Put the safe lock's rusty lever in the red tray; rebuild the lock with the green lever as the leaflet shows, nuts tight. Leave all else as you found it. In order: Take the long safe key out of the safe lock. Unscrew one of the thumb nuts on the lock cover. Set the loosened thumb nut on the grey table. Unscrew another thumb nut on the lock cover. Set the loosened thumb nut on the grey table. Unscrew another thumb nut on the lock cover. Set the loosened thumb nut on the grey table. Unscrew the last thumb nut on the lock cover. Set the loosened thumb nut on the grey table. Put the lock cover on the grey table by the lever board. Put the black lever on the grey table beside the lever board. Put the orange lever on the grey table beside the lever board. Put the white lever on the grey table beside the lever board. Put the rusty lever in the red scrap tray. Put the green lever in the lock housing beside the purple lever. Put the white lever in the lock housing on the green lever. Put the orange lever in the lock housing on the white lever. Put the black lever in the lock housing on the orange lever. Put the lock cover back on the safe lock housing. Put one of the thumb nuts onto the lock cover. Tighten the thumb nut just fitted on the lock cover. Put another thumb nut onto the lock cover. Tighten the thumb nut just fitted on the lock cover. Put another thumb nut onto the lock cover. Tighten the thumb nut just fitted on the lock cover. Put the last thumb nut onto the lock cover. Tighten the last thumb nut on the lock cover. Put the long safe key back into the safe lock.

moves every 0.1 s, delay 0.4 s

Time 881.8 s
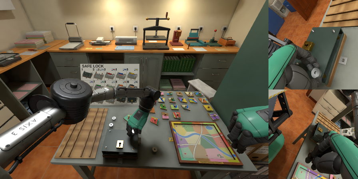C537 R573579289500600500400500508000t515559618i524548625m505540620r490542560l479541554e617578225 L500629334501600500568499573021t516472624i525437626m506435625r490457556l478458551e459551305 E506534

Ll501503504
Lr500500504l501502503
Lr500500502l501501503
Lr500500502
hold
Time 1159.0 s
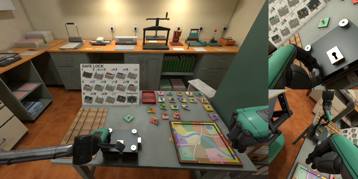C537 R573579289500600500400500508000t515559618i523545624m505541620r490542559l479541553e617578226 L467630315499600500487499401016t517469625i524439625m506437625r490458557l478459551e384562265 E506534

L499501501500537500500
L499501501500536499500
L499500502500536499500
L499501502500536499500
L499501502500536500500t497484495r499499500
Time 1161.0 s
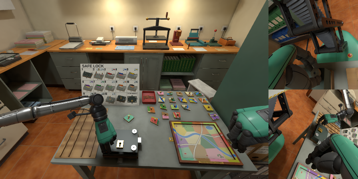C537 R573579289500600500400500508000t515559618i523545624m505541620r490542559l479541553e617578226 L467630315500600501468499595015t516468624i524439625m506437625r490457556l478458551e402558289 E506534

L503499500500537501500
L502499500500537500500e517495510
L502500499500538500500t497485495m501508497e516487512
L502500499500538501500e515481513
L502500499500535501500e514480511
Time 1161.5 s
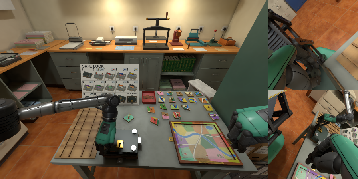C537 R573579289500600499400500508000t515559618i523545624m505541620r490542559l479541553e617578226 L467630315501600501535499594015t516468624i524439625m506437625r490457556l478458551e412558296 E506534

L501500499500528500500e510483508
L501500498500519500500t499491498i499504499m499505499e507487505
L501500498500510500500t500499500i500501500m500501500
Lt500501500i500499500m500499500
Lt500501500i500498500m500498500
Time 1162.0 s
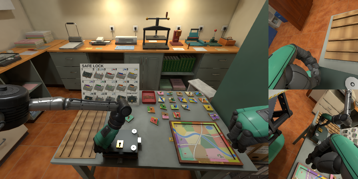C537 R573579289500600500400500508000t515559618i523545624m505541620r490542559l479541553e617578226 L467630315501600501583499556016t514468624i524439625m507436625r490457556l478458551e418550301 E506534

Lt500501500i500498500m500498500
Lt500502500i500497500m500497500
Lt500508500i500492500m500493500r500501502l500501502
Lm500495500r501503504l500501503
Lt500505500r500502506l501502506
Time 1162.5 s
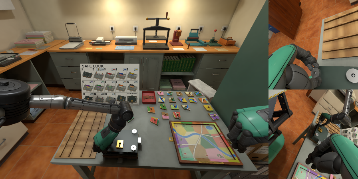C537 R573579289500600500400500508000t515559618i523545624m505541620r490542559l479541553e617578226 L467630314501600501587499549020t515471625i524437625m507434626r490457556l478458551e419548302 E506534

Lr500501504l500500504
Ll500500502
Lr500500502l500500502
hold
Lr500500502
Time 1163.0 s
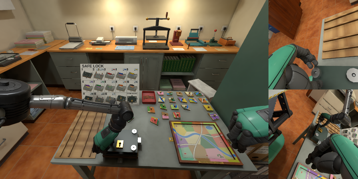C537 R573579289500600500400500508000t515559618i523545624m505541620r490542559l479541553e617578226 L467630314501600501587499549035t515478625i524429625m507429626r490460562l478460556e419548302 E506534

Lr500500502l501500501
Lr500500502l501500501
hold
Lr500500501l500501501
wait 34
L500500500500492500500
L500500500500483500500
L500500500500471500500
L499500500500462500500e491505495
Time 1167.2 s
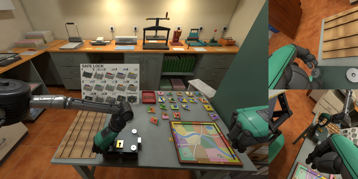C537 R573579289500600500400500508000t515559618i523545624m505541620r490542559l479541553e617578226 L467630314501600501587499549035t515479625i524429625m507429626r490460566l479461559e419548302 E506534

L499500500499458500500e487504493
L500500500500457499500e483504491
L499500500500457499500e479505489
L499499500500457500500e477503487
L499500500500457500500e475502484
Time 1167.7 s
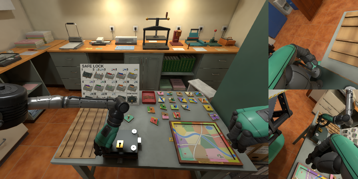C537 R573579289500600500400500508000t515559618i523545624m505541620r490542559l479541553e617578226 L468630315500600501549499587035t515479625i524429625m507429626r490460566l479461559e416551300 E506534

L500499500500457499500e473501482
L500499499500457499500e471500479
L500500499500457499500e471499477
L500499501500457499500e471496475
L499500500500459499500t500498500i500501500m499502500e473496474
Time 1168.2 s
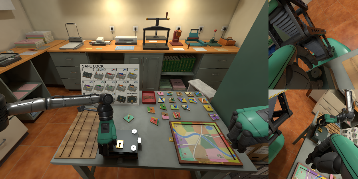C537 R573579289500600500400500508000t515559618i523545624m505541620r490542559l479541553e617578226 L468630315499600501472499596035t515479625i524429625m507429626r490460566l479461559e404552292 E506534

L499501499501467499500e479497477
L500501499501477499500e486497483
L500501499500488499500i500501500
L500501500500496500500
hold
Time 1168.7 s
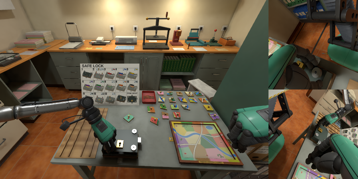C537 R573579289500600500400500508000t515559618i523545624m505541620r490542559l479541553e617578226 L467630315500600500415499553033t515477625i524429625m506430626r490460566l479461559e391551280 E506534

Lt500495500i500503500m500503500
Rt501501499i497496498m501501501 Lt500493500i500505500m500506500
Lt500493500i500505500
Lt500494500i500505500m500506500
Rt502504498i498496498m500499500r499500499 Lt500494500i500505500m500506500
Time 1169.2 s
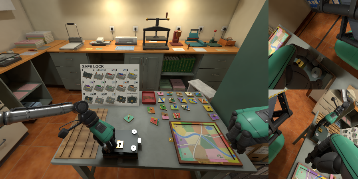C537 R573580289500600499400500508000t515557619i525547624m505543621r490542559l478541553e617578225 L467631315500600500410500543030t515476625i524431625m506431626r490460566l478461559e389551278 E506534

Rm500499500l500500499 Lt500493500i500506500m500506500
Rr500500499 Lt500498499i500506500m500501499
Lt500491497i499504499m500504498
Rt501501500i499498500m500501501 Lt502482494i498507497m500507497r500500497l500499498
Rt501499501i499499500m500502501 Lt503479493i498508496m500509496l501500497
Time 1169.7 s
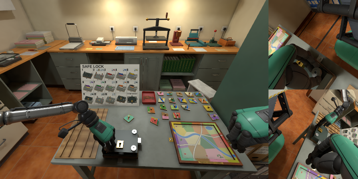C537 R573580289500600500400500508000t515558618i522544623m505542621r490542558l478541553e617578226 L467630316500600501410500543013t515468626i524439626m506440626r490460566l479461559e389551278 E506534

Rt501495502i500499500m500504502r500500501l501500501 Li498509497r500500497l501499497
Rt501493503i500500499m501505502 L500499498t505479492i498510496m500508496r500500497l501499498
Rt502499500i499498498m501502501r500500501 L500499497500502500500t506477491i497512496m500508496r500500497l501500498
Rt501504498i498496498m500499500 L500499497500508500500r500500497l500500498
Rt502510495i498494498m500497499r500500499 L500499497500515500500r500500497l500500498
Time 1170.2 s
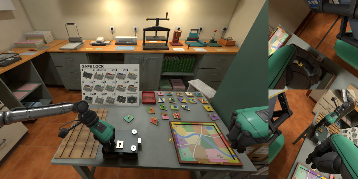C537 R573580289500600499400500508000t515559619i523546624m505542621r490542558l478541553e617578225 L467631316500600501410500543006t512463624i524440625m506445624r490460563l479461557e389551278 E506534

Rt502510495i498494498r500501498l500500499 L500500496499522500500t507478491i498514495m499508496l500500498
Rt502502499i499498499m500501500 L500500496499526500500r500499498l500500498
Rt500493503i499501500m500504502r499500500 L499499496500529500500r500499498l500499498
Rt500494503i498499499m500504503r500499501l500500501 L499499496500529501500t508478491e518500518
Rt501501500i498496498m500500501l500500501 L498499496500529501500r500499499l500499499e518499517
